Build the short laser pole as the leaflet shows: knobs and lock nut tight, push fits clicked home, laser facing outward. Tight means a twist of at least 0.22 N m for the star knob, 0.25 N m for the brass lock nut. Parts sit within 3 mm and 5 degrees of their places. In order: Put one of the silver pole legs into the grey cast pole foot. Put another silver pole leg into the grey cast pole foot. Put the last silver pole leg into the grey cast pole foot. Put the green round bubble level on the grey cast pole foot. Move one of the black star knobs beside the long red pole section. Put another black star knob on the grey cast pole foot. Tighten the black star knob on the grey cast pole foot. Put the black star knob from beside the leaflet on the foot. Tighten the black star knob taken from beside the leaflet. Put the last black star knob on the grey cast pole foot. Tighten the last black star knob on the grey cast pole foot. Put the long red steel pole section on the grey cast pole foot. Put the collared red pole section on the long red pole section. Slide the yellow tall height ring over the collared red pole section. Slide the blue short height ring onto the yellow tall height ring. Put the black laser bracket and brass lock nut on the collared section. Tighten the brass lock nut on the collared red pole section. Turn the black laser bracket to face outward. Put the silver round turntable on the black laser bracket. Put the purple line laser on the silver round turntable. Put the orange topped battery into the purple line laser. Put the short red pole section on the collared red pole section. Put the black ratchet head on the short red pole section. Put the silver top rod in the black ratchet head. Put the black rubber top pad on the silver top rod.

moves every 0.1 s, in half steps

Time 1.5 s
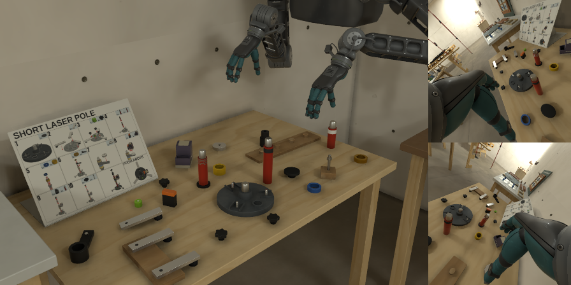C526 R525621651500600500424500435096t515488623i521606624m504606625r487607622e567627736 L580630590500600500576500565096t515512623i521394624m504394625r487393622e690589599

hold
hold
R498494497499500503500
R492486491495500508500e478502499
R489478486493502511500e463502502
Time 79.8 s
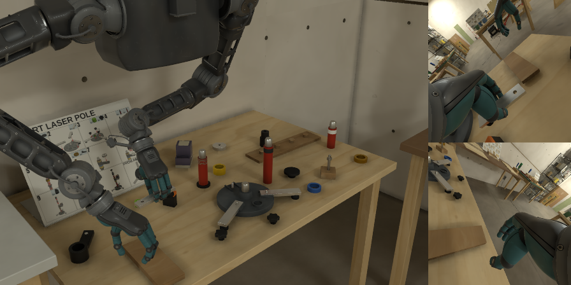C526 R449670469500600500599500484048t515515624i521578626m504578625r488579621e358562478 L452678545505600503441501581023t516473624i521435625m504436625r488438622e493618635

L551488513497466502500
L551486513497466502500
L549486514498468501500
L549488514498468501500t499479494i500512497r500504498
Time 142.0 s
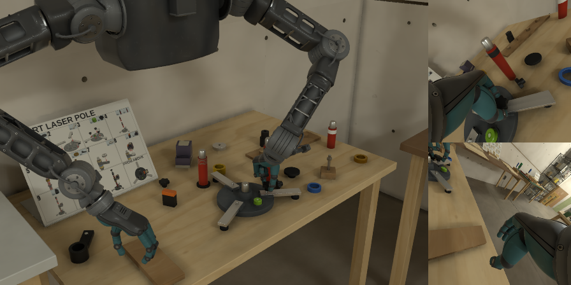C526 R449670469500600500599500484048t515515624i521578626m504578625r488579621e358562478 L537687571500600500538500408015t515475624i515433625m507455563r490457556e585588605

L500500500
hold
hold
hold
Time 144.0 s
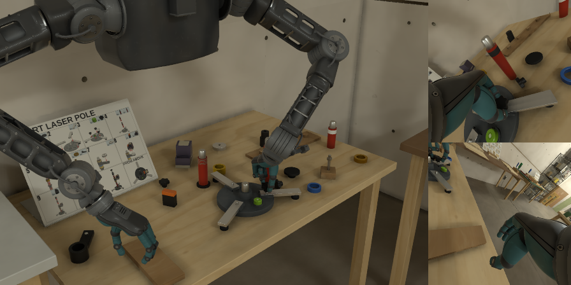C526 R449670469500600500599500484048t515515624i521578626m504578625r488579621e358562478 L536687571500600499538500408016t515475624i515433625m507455563r490457556e585588605

L498502501
L498504501
L500504500
L500504500
hold
L500500500
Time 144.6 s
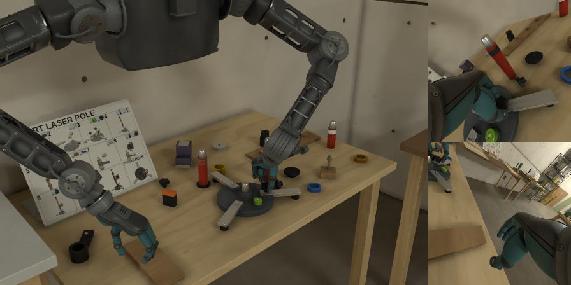C526 R449670469500600500599500484048t515515624i521578626m504578625r488579621e358562478 L536688571500600499538500408016t515475624i515433625m507455563r490457556e585589605

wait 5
Lt501489498i502510498
Lt500499499i500500499m500500502r500500501
Lt500505500i500495500r500501502
Lm500500503r500501503
hold
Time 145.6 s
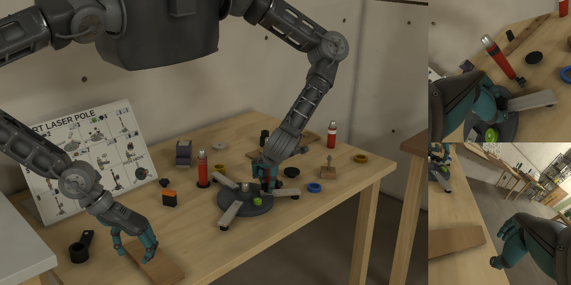C526 R449670469500600500599500484048t515515624i521578626m504578625r488579621e358562478 L536688571500600499538500408021t514478624i515429625m507455565r490458558e585589605

Lm500500502r500500502
Lm500500502
Lt500497500i500503500r500500502
Lt501492499i501508499m500500502
Lt501486498i501513498
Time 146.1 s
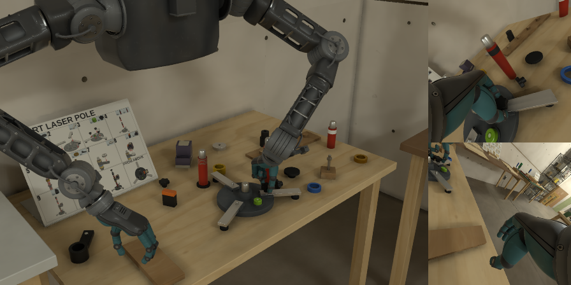C526 R449670469500600500599500484048t515515624i521578626m504578625r488579621e358562478 L536688571500600499538500408017t515476624i515432625m507455569r490458561e585589605

Lt501486498i502513498
Lt497488498i502512497
Lt497488498i503513497
Lt496487497i504513496r500500501
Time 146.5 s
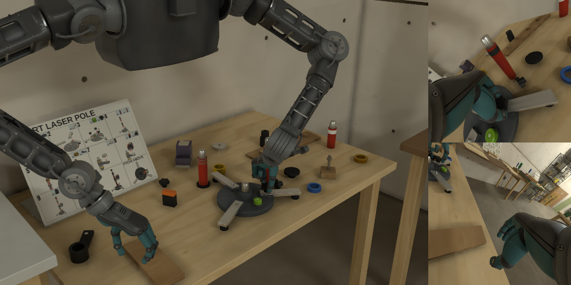C526 R449670469500600500599500484048t515515624i521578626m504578625r488579621e358562478 L536688571500600500538500408016t512475625i517433625m507455569r490458561e585589605

L498500501t496486497i505513496
Lt496485497i505514496m500500501
Lt497484498i504514497
Lt498483498i502515496
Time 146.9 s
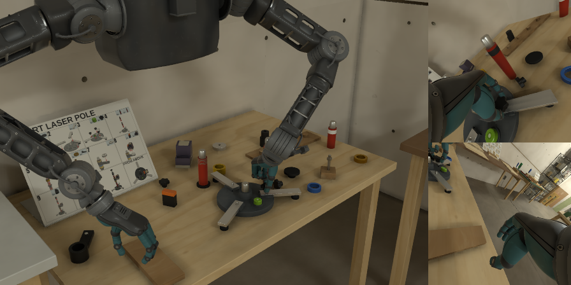C526 R449670469500600500599500484048t515515624i521578626m504578625r488579621e358562478 L536688571500600499538500408011t504472624i526436625m507455570r490458562e585589605

Lt499483498i500515496
hold
Lt495498500i503501500
Lt495501500i504498500
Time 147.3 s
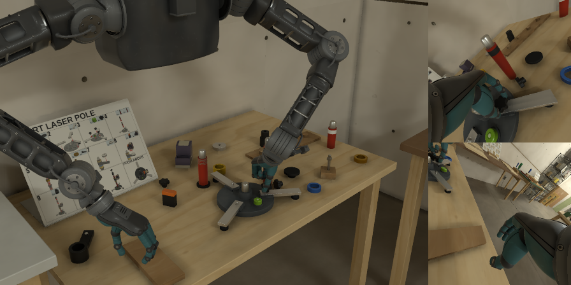C526 R449670469500600500599500484048t515515624i521578626m504578625r488579621e358562478 L536688571500600499538500408007t497469625i531439625m507455570r490458562e585589605

Lt497503500i502497500
Lt504506500i496494500
Lt512509500i489492500
Lt517508500i485493500
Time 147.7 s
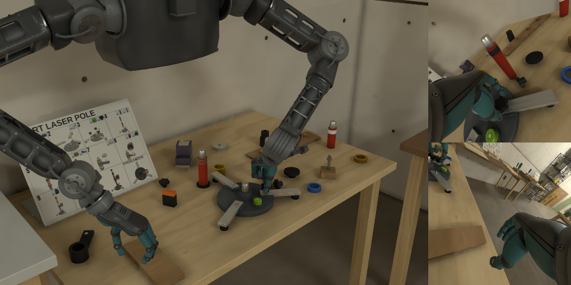C526 R449670469500600500599500484048t515515624i521578626m504578625r488579621e358562478 L536688571500600500538500408018t504476625i525431625m507455570r490458562e585589605

Lt514504500i488497500
Lt508496499i493504499
Lt503489498i498511498
Lt502485497i501514497
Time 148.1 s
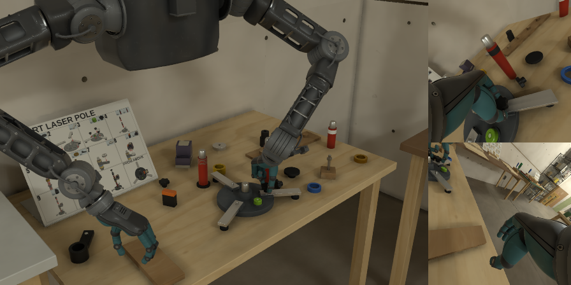C526 R449670469500600500599500484048t515515624i521578626m504578625r488579621e358562478 L536688571500600499538500408017t514476624i515433625m507455570r490458562e585589605

Lt499486497
Lt498487497i503512497
Lt497486497i504512497
Lt497485498i505513497
